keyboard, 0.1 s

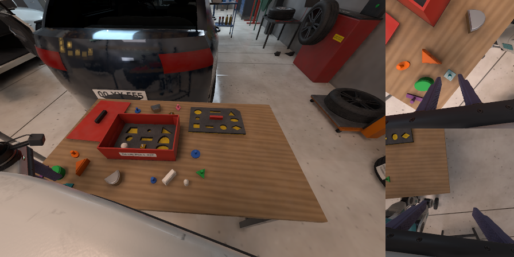R 442 189 64, 0 100 0, 96 0 -29, 128. L -471 468 153, 0 100 0, 66 0 -75, 46. Base. Head 17 49. Camera 522, 0 76 65, 100 0 0

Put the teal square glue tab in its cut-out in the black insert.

L> f8
